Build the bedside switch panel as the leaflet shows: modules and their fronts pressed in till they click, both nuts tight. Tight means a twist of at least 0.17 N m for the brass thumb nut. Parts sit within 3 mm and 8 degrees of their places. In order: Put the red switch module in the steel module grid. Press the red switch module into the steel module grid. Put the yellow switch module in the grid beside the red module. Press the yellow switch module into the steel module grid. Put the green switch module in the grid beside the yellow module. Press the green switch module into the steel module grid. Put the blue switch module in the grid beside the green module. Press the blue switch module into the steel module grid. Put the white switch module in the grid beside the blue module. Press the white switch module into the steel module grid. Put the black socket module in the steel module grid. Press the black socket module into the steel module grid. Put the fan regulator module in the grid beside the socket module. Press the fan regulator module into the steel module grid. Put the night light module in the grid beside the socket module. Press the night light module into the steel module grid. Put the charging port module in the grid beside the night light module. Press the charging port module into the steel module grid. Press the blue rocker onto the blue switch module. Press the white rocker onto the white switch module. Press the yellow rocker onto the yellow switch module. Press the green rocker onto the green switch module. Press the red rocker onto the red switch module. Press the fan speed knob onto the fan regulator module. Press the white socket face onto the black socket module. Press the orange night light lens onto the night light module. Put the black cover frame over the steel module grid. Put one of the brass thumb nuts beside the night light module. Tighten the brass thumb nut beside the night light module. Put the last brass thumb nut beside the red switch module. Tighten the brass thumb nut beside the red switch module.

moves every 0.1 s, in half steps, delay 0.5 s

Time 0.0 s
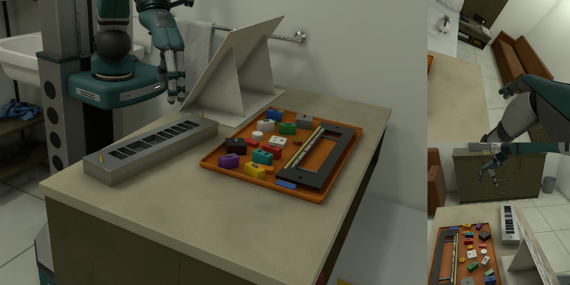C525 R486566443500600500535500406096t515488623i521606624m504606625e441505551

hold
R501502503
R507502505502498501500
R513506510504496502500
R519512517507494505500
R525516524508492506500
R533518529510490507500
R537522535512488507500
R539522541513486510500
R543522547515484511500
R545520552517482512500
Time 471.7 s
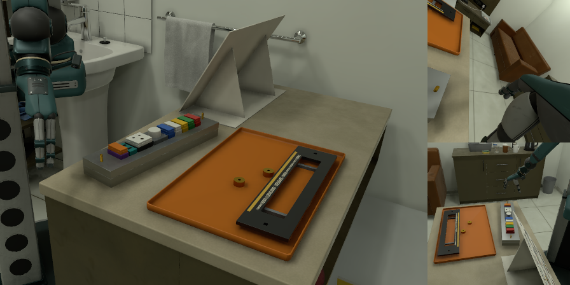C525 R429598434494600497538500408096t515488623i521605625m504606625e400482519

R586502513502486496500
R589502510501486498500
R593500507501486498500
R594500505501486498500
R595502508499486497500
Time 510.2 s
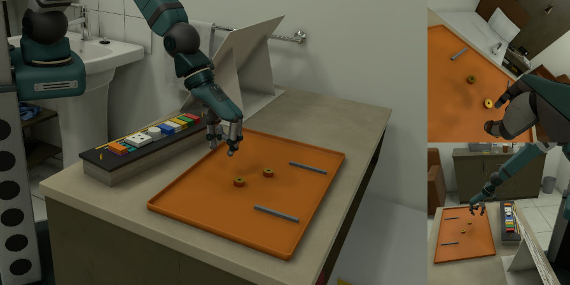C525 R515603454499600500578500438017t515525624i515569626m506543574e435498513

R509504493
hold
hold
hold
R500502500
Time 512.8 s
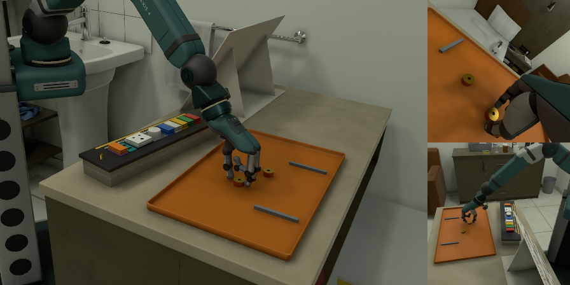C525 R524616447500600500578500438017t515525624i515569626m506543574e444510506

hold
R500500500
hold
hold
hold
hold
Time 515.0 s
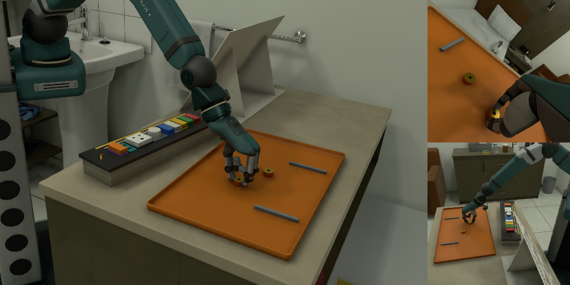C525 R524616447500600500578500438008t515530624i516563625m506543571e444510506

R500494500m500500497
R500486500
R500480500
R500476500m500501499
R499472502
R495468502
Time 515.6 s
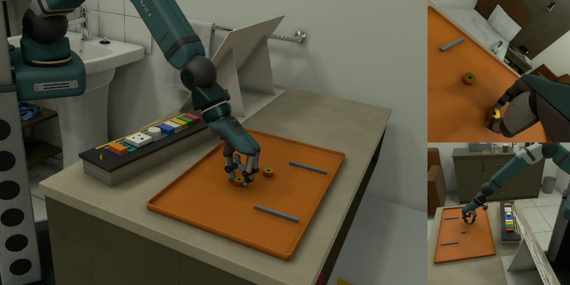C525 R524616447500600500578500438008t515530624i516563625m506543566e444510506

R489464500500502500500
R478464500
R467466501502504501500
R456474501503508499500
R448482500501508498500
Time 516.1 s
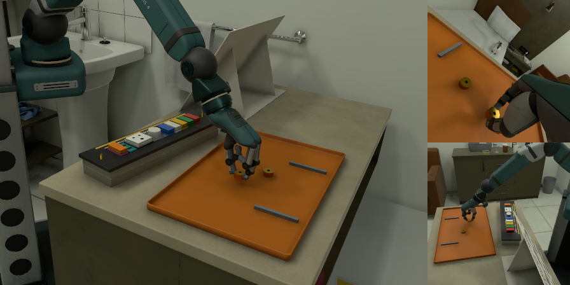C525 R524611447500600500578500438009t515530624i516563625m506544563e443508507

R442486499500508500500
R439488500502510501500
R436490501502510501500
R435490500502510501500
R435490500500510500500
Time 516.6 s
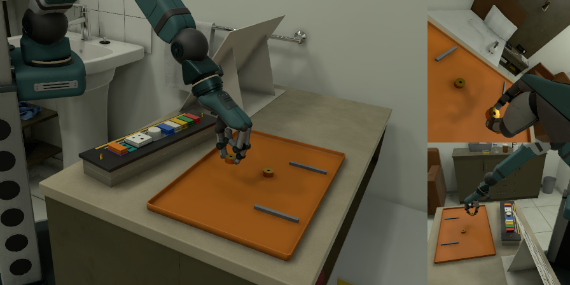C525 R517603447501600500576500435009t515530624i516563625m506544563e437501510

R435492499500510500500
R434496498500510500500
R430500496502512501500
R430500496502512501500
R432500495499510502500
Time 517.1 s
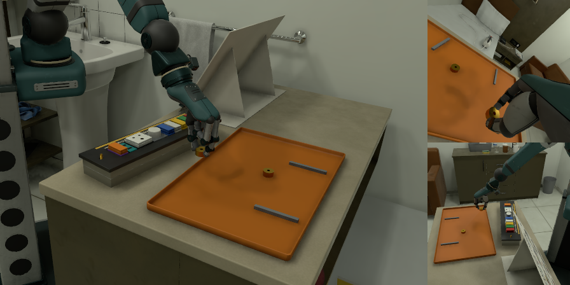C525 R501600448501600501570500429009t515530624i516563625m506544563e427493513

R432498497499510502500
R435498499499510502500
R436498501499508502500
R441498501499508502500
R445500501501508503500
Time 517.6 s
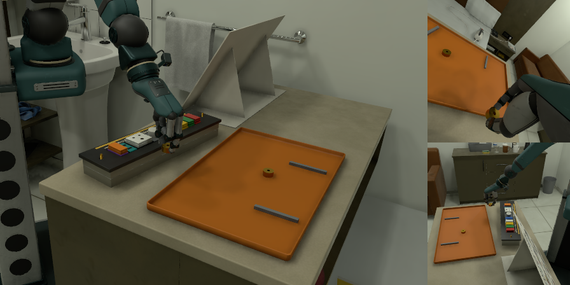C525 R484599447502600501562500422009t515530624i516563625m506544563e419487517

R449502498501508503500
R453500497499508502500
R457500499499506502500
R462500501499506502500
R468502499t503513496
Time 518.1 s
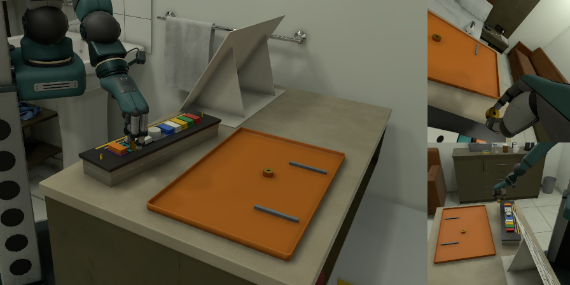C525 R467598447502600500556499417009t515530624i516563625m506544563e411483520

R472502499499504502500
R479500498
R486498498500502500500
R492500499500502500500
R496500500
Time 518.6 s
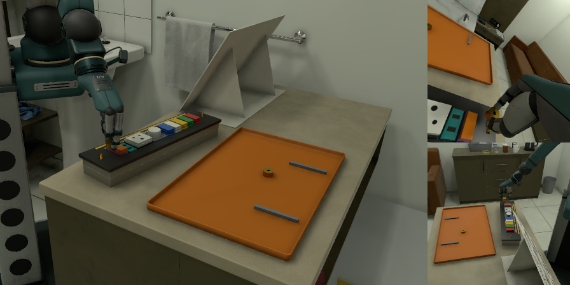C525 R456598447501600500550500414009t515530624i516563625m506544563e407482522

Rt500513496
hold
hold
hold
hold
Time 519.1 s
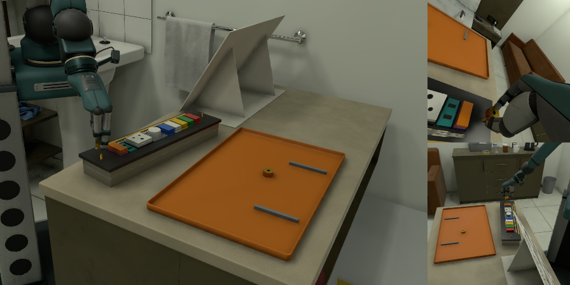C525 R451599447500600500548500412008t517530624i516563625m506544563e405481523

R500502500
R499506502
R499508502
R500510500
R500510500
R500508500
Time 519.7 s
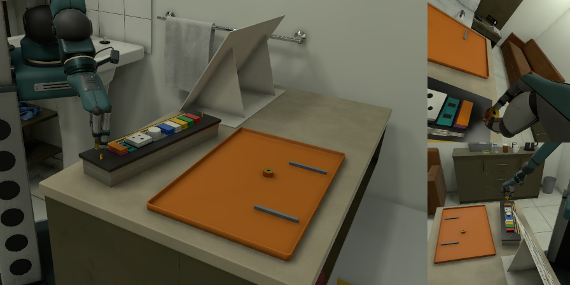C525 R451599447500600500548500412008t516530624i516563625m506544563e405481523

R500506500
R500504500
R500504500
R500504500
hold
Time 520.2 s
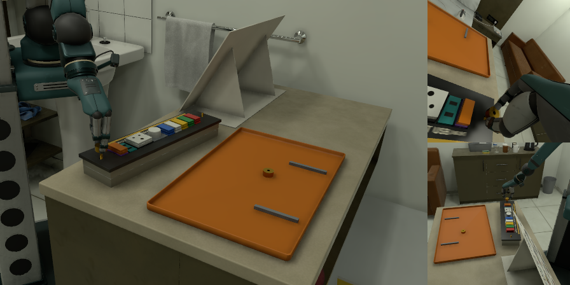C525 R451601447500600500548500412008t516530624i516563625m506544563e406482522

R500502500
hold
R500502500
R500502500
R500504500
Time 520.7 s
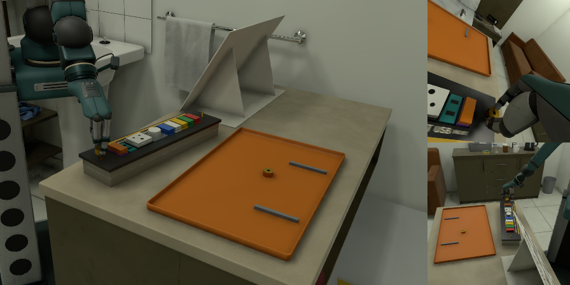C525 R451602447500600500548500412008t516530624i516563625m506544563e406482521

Rt500513496i502487496
R500502500
R500502500
hold
R500502500
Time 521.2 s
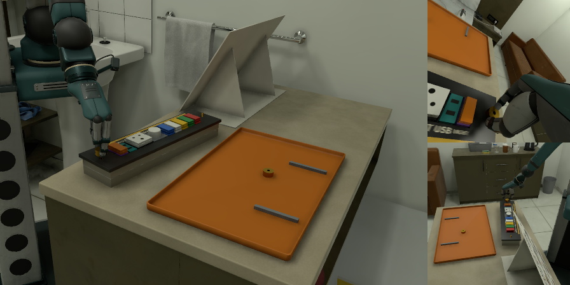C525 R451603447500600500548500412008t516530624i516563625m506544563e406482520

R500502500
R500502500
R498502499
hold
R500500500
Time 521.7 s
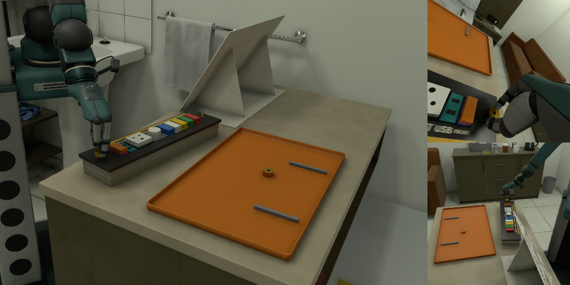C525 R451604447500600500548500412008t515530624i516563625m506544563e407483520

hold
hold
R500500500
R500502500
R498504499
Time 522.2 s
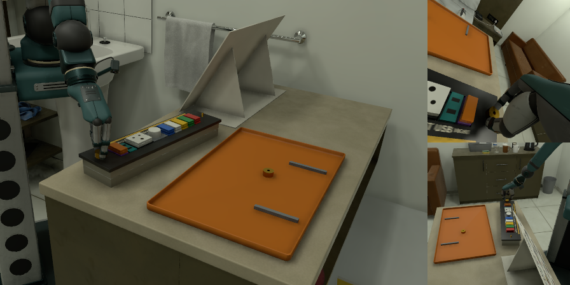C525 R450604447500600500548500412008t515530624i516563625m506544563e407483519

R498504499
R500500500
hold
hold
hold
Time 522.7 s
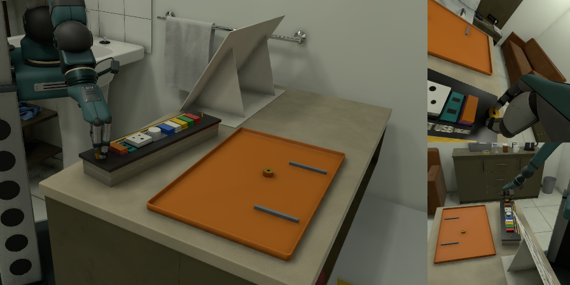C525 R451605447500600500548500412009t515530624i516563625m506544563e407483519

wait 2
Rt501511497i502489497
R498500499t500502499i500498499m500500502
Rt500495500i500505500
Rt497496500i502504500m500500503
Rt492499500i508501500m500500503
Rt487503500i512497500
Rt487507500i512494500m500500502
Rt493508500i507493500
Rt501509500i499491499
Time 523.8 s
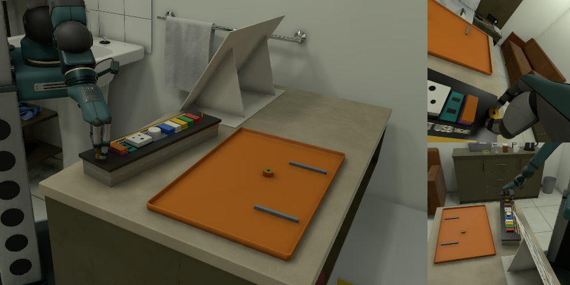C525 R450605447500600499548500412013t516527624i516565625m506544565e407483519

Rt507511499i494489497m500500501
Rt509511498i493488496
Rt510506499i495491497
Ri495491497m500500501
Rt510506499i494491497
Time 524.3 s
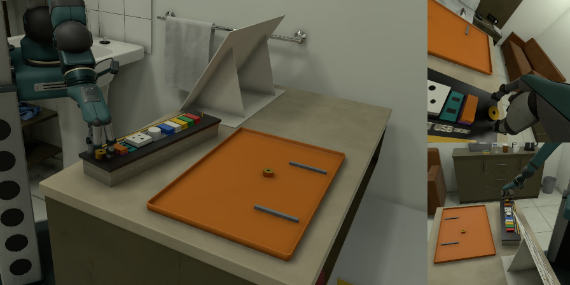C525 R450605447500600500548500412004t501533624i531560625m506544568e407483519

Rt511507498i494491496
Rt511508497i493490496
Rt512509497i494490496
Rt511510496i495489496
Rt510512496i497488496
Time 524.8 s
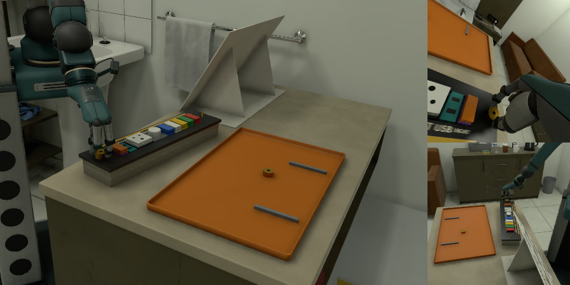C525 R450605447500600499548500412002t505535624i527559626m506544569e407483519

hold
Rt503499500i498502500
Rt502496500i499505500
Rt500496500i500504500
Rt495498500i506502500
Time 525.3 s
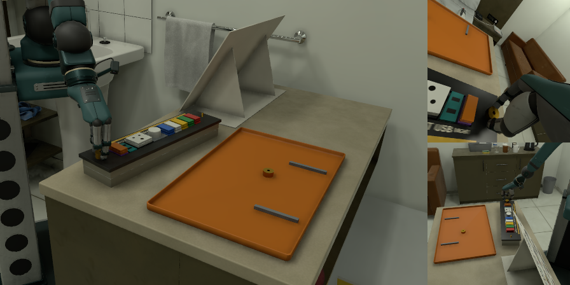C525 R450605447500600499548500412009t513530624i517563626m506544570e407483519

Rt488502500i511498500
Rt485506500i514494500
Rt489508499i510493499
Rt498509499i503492499
Rt506511499i496490498
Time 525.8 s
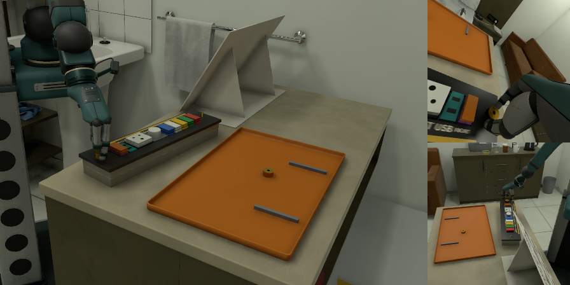C525 R450605447500600500548500412015t516526624i515567626m506544570e407483519

Rt509512499i493488497
Rt510507500i494490497
Rt510506499
Ri494491496
Rt511506498i494491496
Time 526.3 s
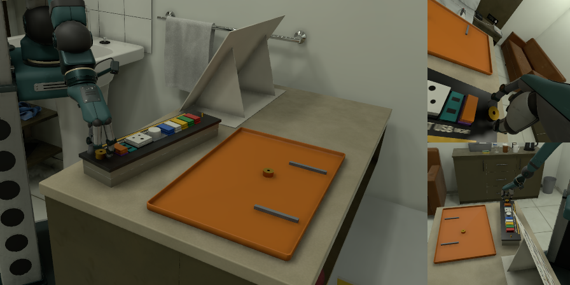C525 R450605447500600499548500412002t502535624i530559625m506544570e407483519

Rt511507498i493490496
Rt512508497i494490496
Rt511509497i494489496
Rt510510496
Rt509511496
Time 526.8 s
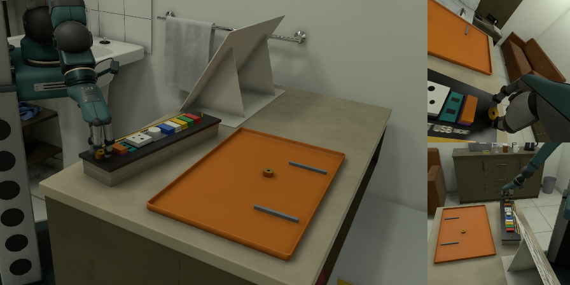C525 R450605447500600499548499412003t505535624i526560626m506544570e407483519

Rt505499500i499501500
Rt504496500i499504500
Rt503495500i499504500
Rt498497500i503502500
R500500500t490500500i509500500
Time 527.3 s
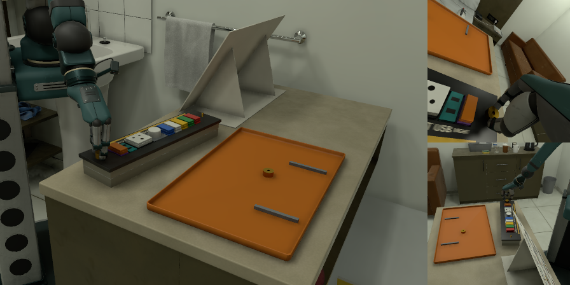C525 R450605447500600499548500412007t512531624i516563626m506544570e407483519

Rt485504500i513496500
Rt486507500i512493500
Rt494508500i506492499
Rt503510499i499490498
Rt509512499i494488497
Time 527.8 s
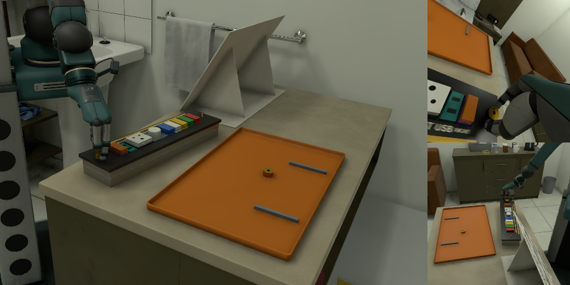C525 R450605447500600500548500412015t515526624i517567626m506544570e407483519

Rt510508499i493490497
Rt510506499
hold
Rt509507498i494490496
Rt510508498i494490496
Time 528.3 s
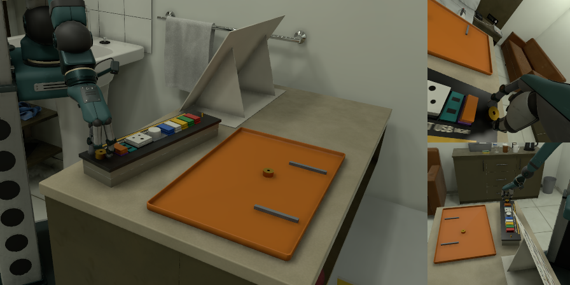C525 R450605447500600499548500412001t503536624i530559625m506544570e407483519

Rt510508497i493490495
Rt511509496i494489495
Rt510511496i495488496
Ri497488496
Rt503500500i497499500
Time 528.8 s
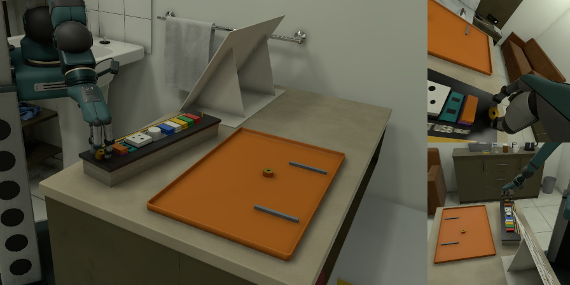C525 R450605447500600499548500412004t507533624i525561626m506544570e407483519

Rt502497500i499502500
Rt501495500i499504500
Rt499496499i501503499
Rt493499500i507501500
Rt487503500i512497500
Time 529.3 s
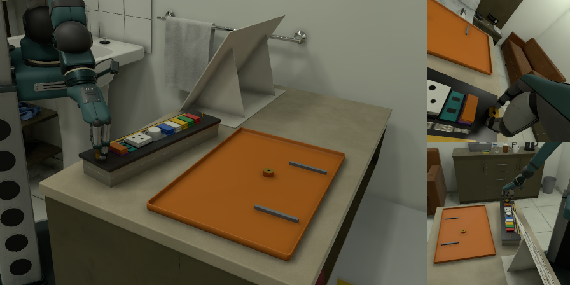C525 R450605447500600500548500412009t516531624i516563626m506544570e407483519

Rt485507500i513494500
Rt491508500i509493500
Rt499509500i501491499
Rt507511499i495489497
Rt509511498i493488496
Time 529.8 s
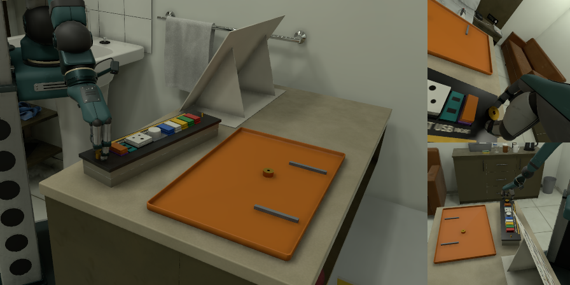C525 R450605447500600500548500412015t512526624i520567626m506544570e407483519

Rt509506499i494491497
Rt510505499
Ri495491497
Rt510507498i494491496
Rt511508497i494491496
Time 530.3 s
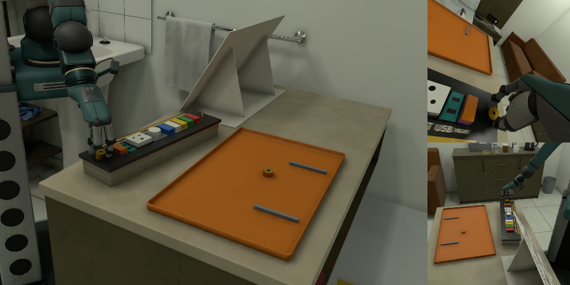C525 R450605447500600499548500412000t503537624i529558625m506544570e407483519

Rt512509497i494490496
Ri495489496
Rt510511496i496488496
hold
Rt504499500i498501500
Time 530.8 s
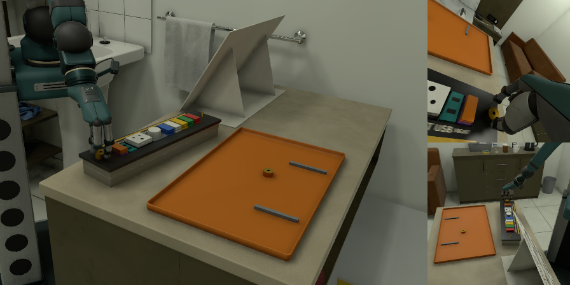C525 R450605447500600499548500412005t507533624i524561626m506544570e407483519

Rt502496500i498504500
hold
Rt496498499i504502499
Rt489501500i510499500
Rt485505500i514495500
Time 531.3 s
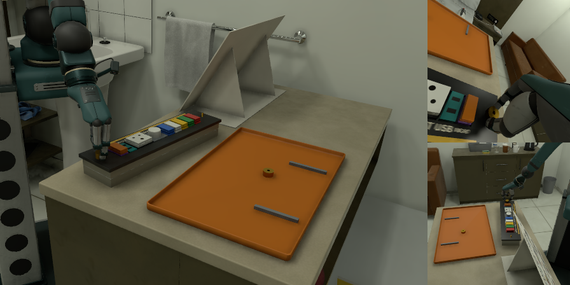C525 R450605447500600499548500412009t515530624i516563626m506544570e407483519

Rt487507500i511494500
Rt495508500i504492499
Rt504510499i497490498
Rt510512499i494488497
Rt510507499i494490497
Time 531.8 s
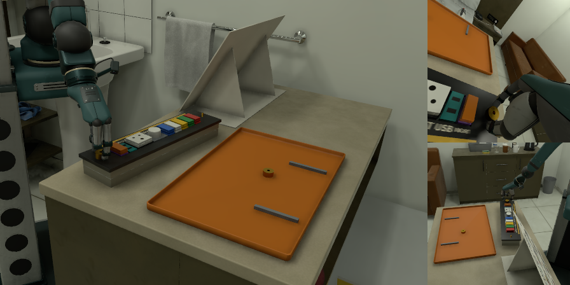C525 R450605447500600500548500412014t509527624i523566626m506544570e407483519

Rt509506499
Rt509506498i494491496
Rt510507498i494491496
Rt511507498i493491496
Rt512508497i494490496
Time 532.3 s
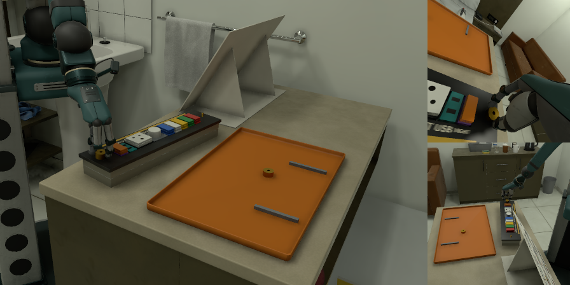C525 R450605447500600499548500412000t503536624i529558626m506544570e407483519

Rt512510497i495489496
Rt511511496i496488496
hold
Rt505500500i498500500
Rt503497500i499503500
